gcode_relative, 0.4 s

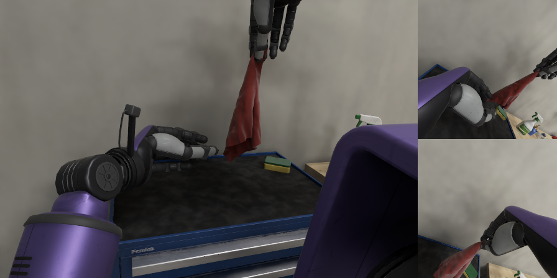R 798 150 422, 26 -7 -96, 94 -23 26, 0, tips 26 73 218, 37 94 221, 7 89 220, -22 88 213, -48 91 191. L 688 339 171, 18 -97 -17, -98 -18 0, 36, tips 26 -50 218, 37 -113 219, 7 -113 219, -22 -114 213, -48 -117 191. Camera 12 541 431, 90 -29 -32, -29 -96 5

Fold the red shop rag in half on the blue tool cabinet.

T1 G91 G1 X-1.5 Y-0.1 Z0.0 A3.0 B12.2 C0.4 S0.0
